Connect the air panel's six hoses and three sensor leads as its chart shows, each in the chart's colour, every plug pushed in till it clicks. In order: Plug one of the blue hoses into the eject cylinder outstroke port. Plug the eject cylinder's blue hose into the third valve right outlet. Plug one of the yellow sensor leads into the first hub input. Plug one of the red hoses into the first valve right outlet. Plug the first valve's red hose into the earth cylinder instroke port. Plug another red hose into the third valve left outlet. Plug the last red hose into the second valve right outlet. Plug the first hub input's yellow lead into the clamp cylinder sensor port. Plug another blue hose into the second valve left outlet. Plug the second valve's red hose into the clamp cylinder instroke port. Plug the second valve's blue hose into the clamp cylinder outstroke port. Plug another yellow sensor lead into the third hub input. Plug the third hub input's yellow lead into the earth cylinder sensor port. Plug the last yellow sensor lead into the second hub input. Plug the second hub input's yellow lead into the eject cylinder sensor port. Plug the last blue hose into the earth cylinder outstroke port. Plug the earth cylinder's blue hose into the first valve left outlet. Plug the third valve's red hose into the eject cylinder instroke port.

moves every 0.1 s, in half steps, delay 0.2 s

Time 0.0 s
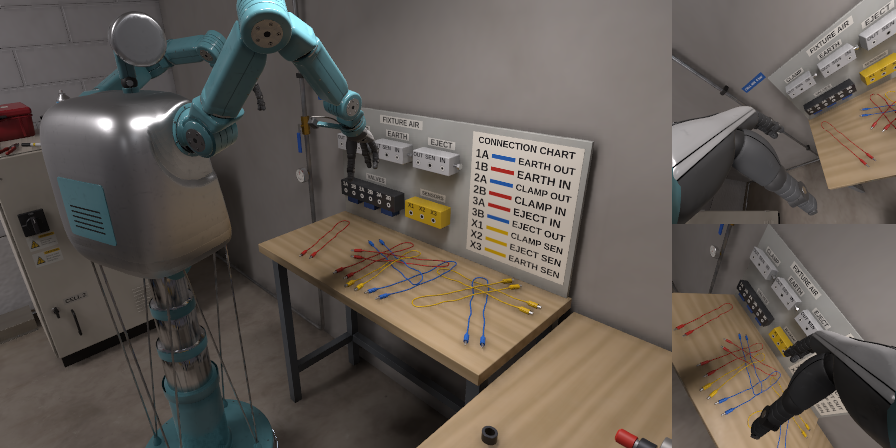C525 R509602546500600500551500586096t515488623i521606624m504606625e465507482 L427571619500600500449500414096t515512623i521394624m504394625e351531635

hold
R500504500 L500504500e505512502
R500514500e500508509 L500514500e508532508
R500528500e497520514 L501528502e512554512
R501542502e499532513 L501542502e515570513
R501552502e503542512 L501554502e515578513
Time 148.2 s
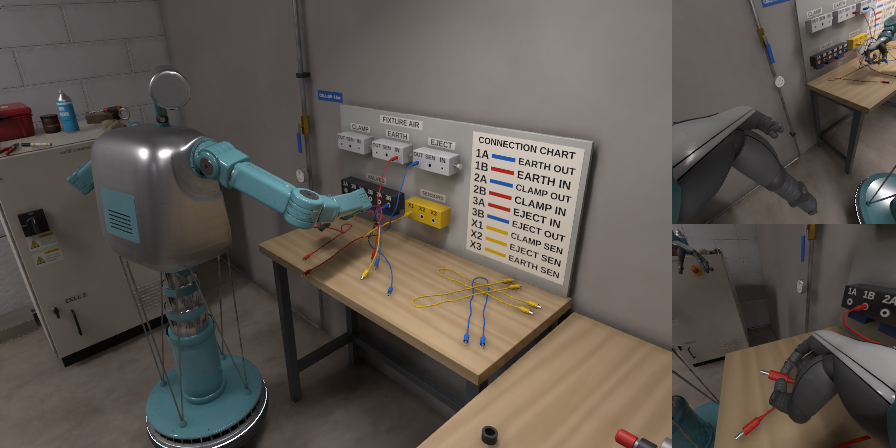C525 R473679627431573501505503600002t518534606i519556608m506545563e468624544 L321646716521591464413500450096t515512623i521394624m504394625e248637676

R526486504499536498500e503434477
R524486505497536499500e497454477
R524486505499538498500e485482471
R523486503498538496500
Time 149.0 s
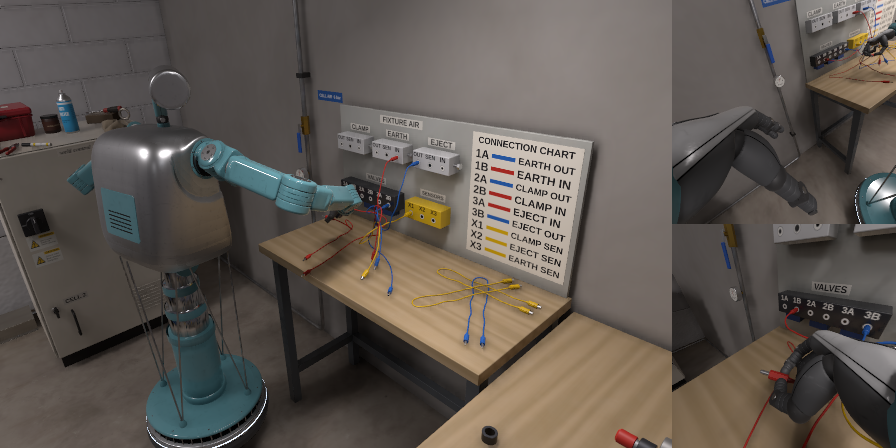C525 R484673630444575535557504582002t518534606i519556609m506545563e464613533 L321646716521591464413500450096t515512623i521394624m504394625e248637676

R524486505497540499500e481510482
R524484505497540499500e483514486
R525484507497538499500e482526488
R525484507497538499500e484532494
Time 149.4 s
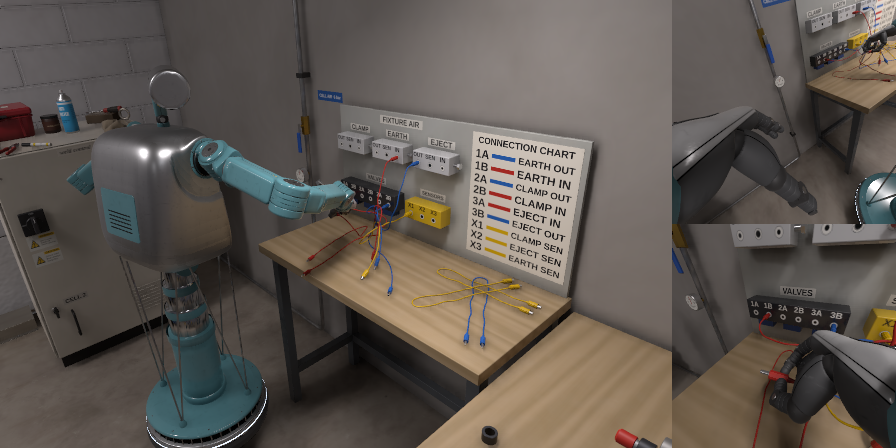C525 R489669631457576548577504563002t518534606i519556609m506545563e460614529 L321646716521591464413500450096t515512623i521394624m504394625e248637676

R525486507497540499500
R526486504497540499500
R527484506499540498500
R525484507497540499500
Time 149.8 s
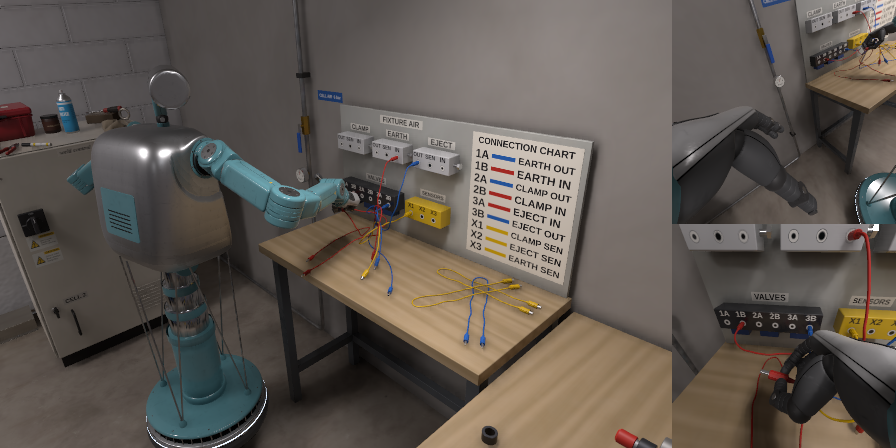C525 R495666633472578557592504539002t518534606i519556609m506545563e458620529 L321646716521591464413500450096t515512623i521394624m504394625e248637676

R523486507498540501500
R524486509498540501500i501494497
R524486509498540501500t501506497i501493496e526498530
R525486511497538499500t501505498i501494497e535486535
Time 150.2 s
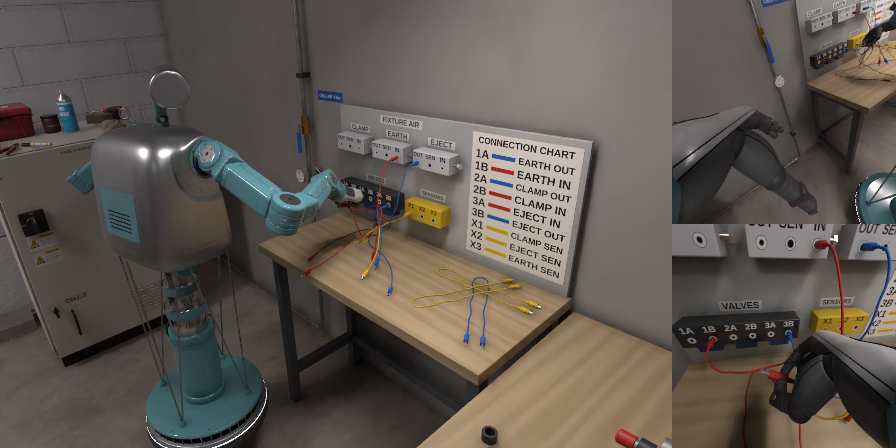C525 R501663634489578561599505512002t518534606i519556609m506545563e459625533 L321646716521591464413500450096t515512623i521394624m504394625e248637676

R523488512498538501500t501506497
R523490514498540501500t500507497i501493496
R526492515498540501500t500508496i501492495
R526492515498540501500t501509496i502491495
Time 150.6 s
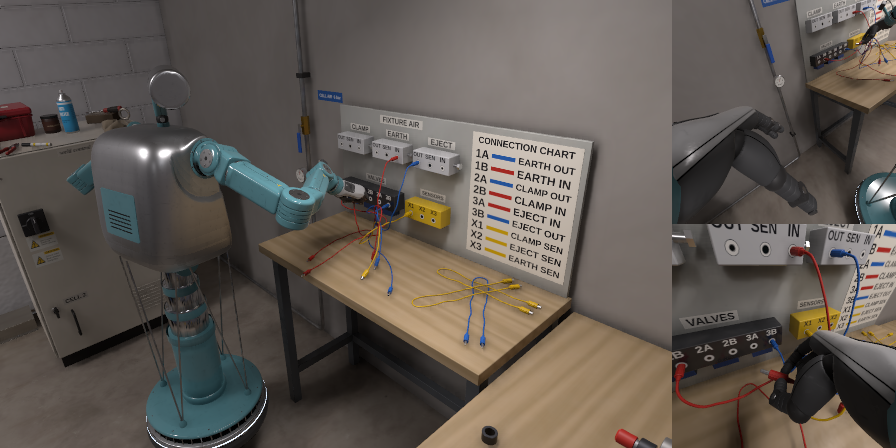C525 R506660637506579561599505484002t518534606i519556608m506545563e467623541 L321646716521591464413500450096t515512623i521394624m504394625e248637676

R521494519498538501500t501508496i502492495
R522494521496538502500t501505498i501495497
R522494521496538502500
R522494521498538501500
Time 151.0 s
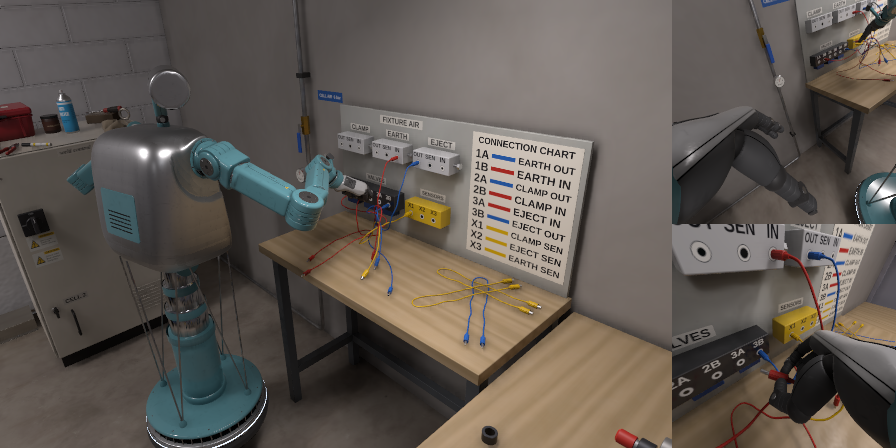C525 R512659640522580555590505456002t518534606i520556608m506545563e469634555 L321646716521591464413500450096t515512623i521394624m504394625e248637676

R522496521498536501500
R520502520498534501500
R517510519497528499500
R512520517497520497500
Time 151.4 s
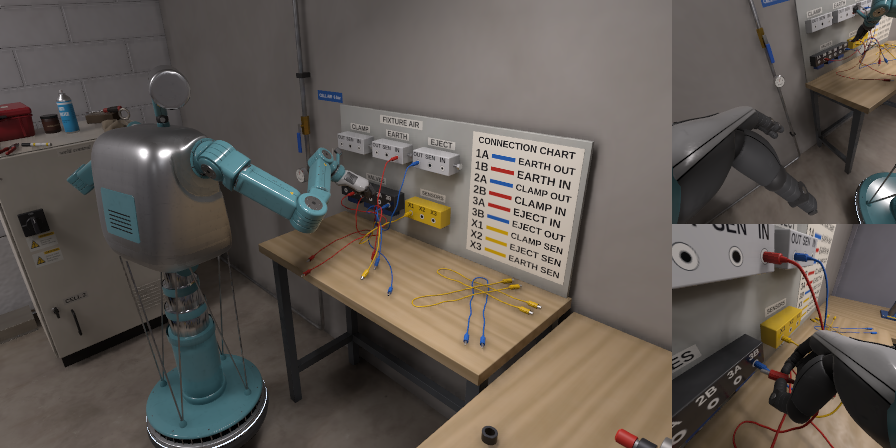C525 R518658644535581546575505434002t518534606i519556608m506545563e469641572 L321646716521591464413500450096t515512623i521394624m504394625e248637676

R505528517497514497500
R501536517497508497500
R498542516497504497500
R497542514496500495500
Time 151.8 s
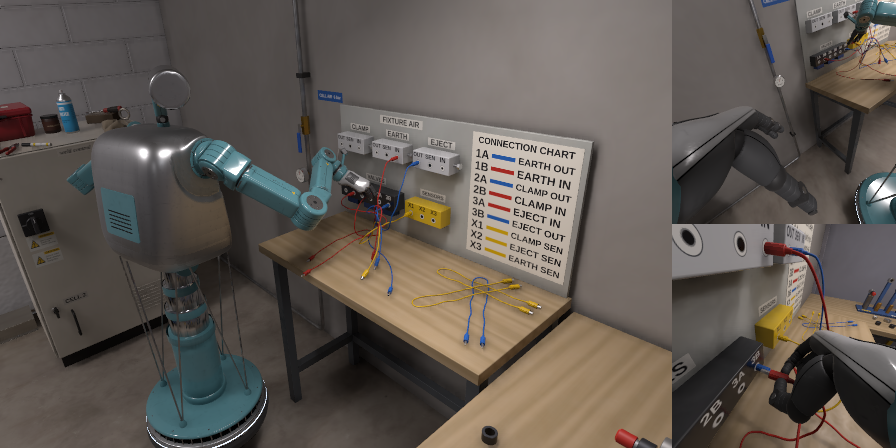C525 R520663647542582539565503424002t518534606i519556608m506545563e468644580 L321646716521591464413500450096t515512623i521394624m504394625e248637676

R499536512497500497500e493506510
R497526508497500497500
R498516505
R499510503
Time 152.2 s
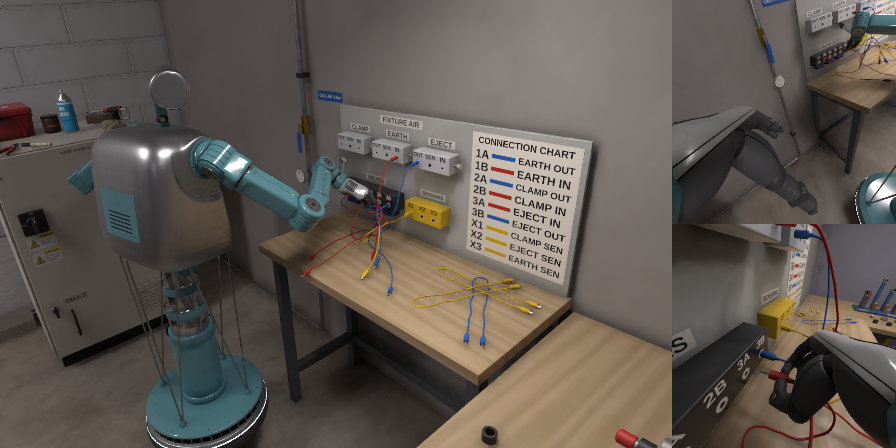C525 R520671650544582536564499423002t518534606i519556608m506545563e466646583 L321646716521591464413500450096t515512623i521394624m504394625e248637676

R501504502
hold
hold
hold
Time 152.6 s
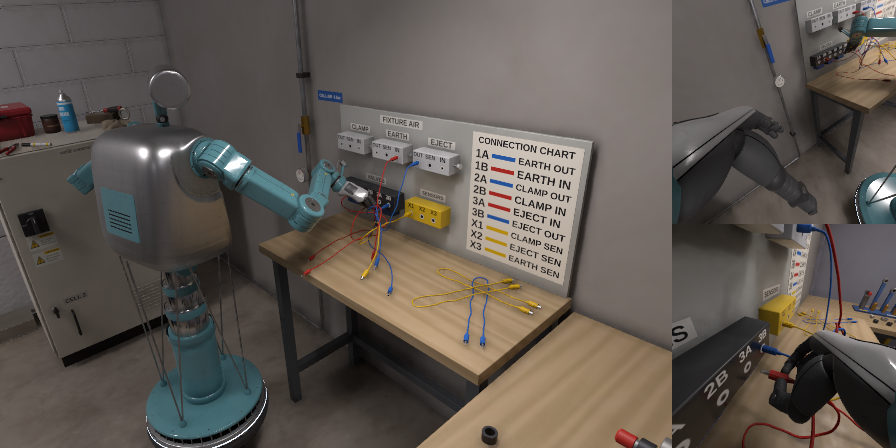C525 R520673650545582536564498423002t518534606i519556608m506545563e466646583 L321646716521591464413500450096t515512623i521394624m504394625e248637676

hold
hold
R504500505500502500500
R508500509500504500500
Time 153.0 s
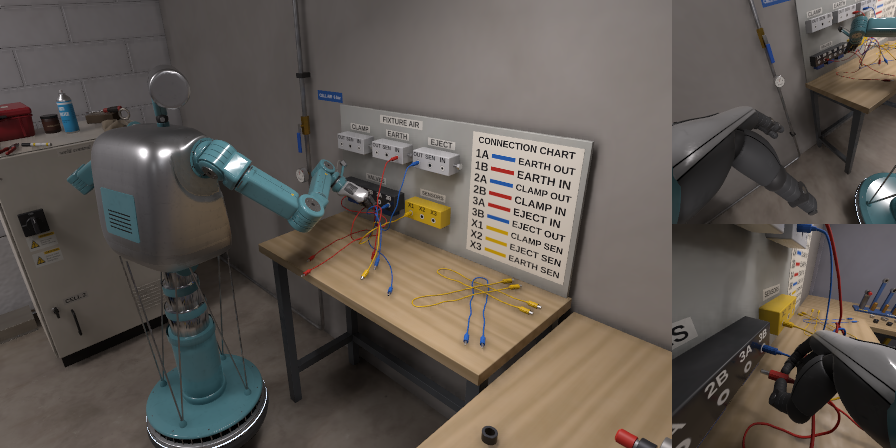C525 R520673650545582536564499423002t518534606i519556608m506545563e466646583 L321646716521591464413500450096t515512623i521394624m504394625e248637676

R513500514500504500500
R515500513500504500500
R511500510
R508500509500502500500
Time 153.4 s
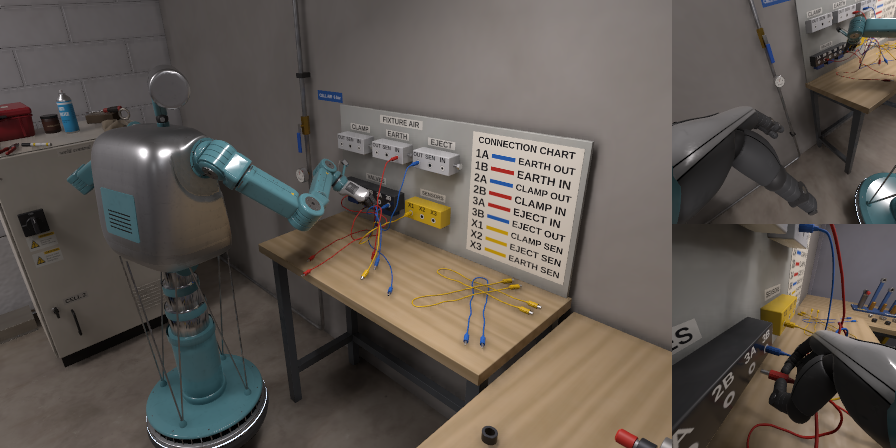C525 R522673652546582535562499422002t518534606i519556608m506545563e466646587 L321646716521591464413500450096t515512623i521394624m504394625e248637676

R508500508
R507500506
R507500506
R506500504
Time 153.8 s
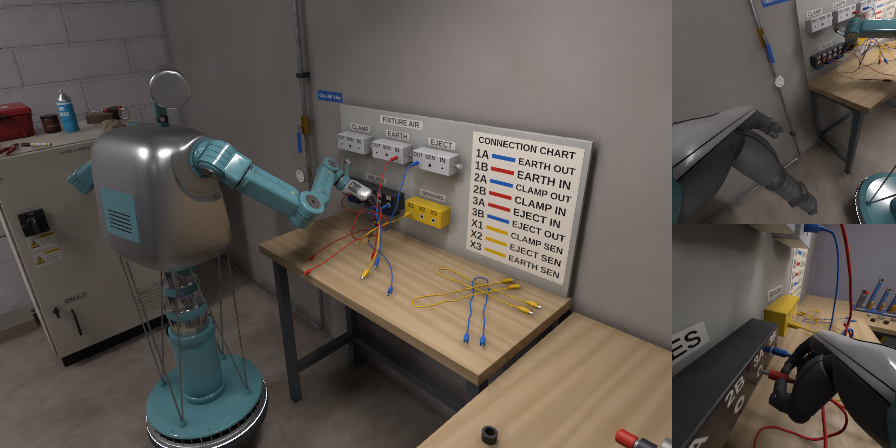C525 R524673654546582534561499421002t518534606i519556608m506545563e466646589 L321646716521591464413500450096t515512623i521394624m504394625e248637676

R503500503
Rt500506497i501494497
Rt500507497i501493497
Rt501508496i502492496
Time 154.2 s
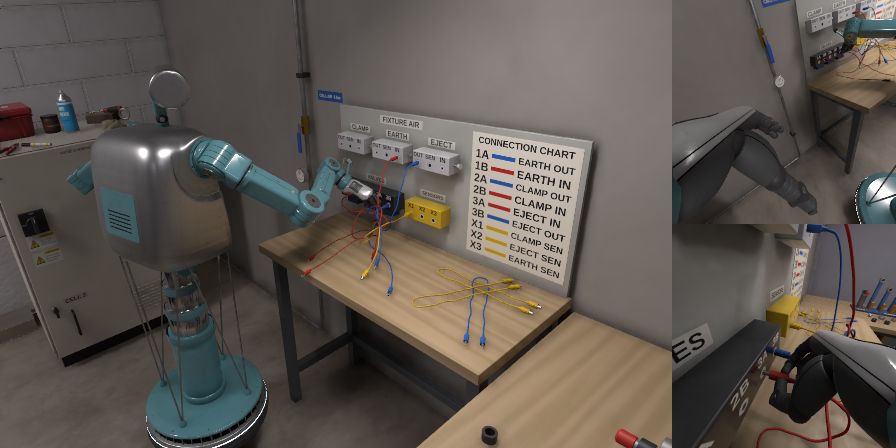C525 R524673655546582534561499421002t518534606i519556608m506545563e466646590 L321646716521591464413500450096t515512623i521394624m504394625e248637676

Rt501509495i502491495
Rt501512494i502488494m500500501
Rt502520488i503482487
R500502504t504525483i504477482
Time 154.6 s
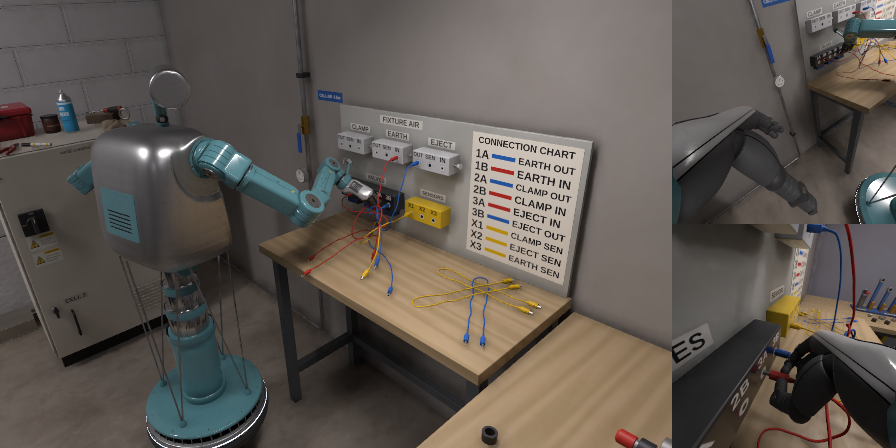C525 R524673655546582534561499421001t518534606i519556608m506545563e466646590 L321646716521591464413500450096t515512623i521394624m504394625e248637676

hold
Ri505476481
R503500503m500500499
R507500506
